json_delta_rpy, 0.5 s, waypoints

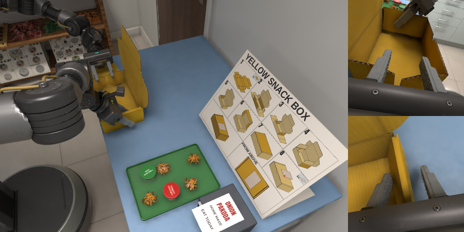R 596 -121 843, 56 1 -83, 2 -100 0, 50. L 561 98 873, 1 -96 -27, -100 -1 0, 50. Base. Camera 540 -703 1528, 24 59 -77, 93 -38 0

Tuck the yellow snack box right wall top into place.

{"right": {"position": {"x": 6.1, "y": 1.6, "z": -4.7}, "rotation": {"roll": 0.0, "pitch": -0.1, "yaw": 1.2}, "grip": 0.09}, "left": {"position": {"x": 0.1, "y": 0.3, "z": -6.2}, "rotation": {"roll": 0.6, "pitch": 0.3, "yaw": 0.0}, "grip": 0.40}, "base": {"forward": -0.1, "left": 0.0, "turn_left": 0.0}}
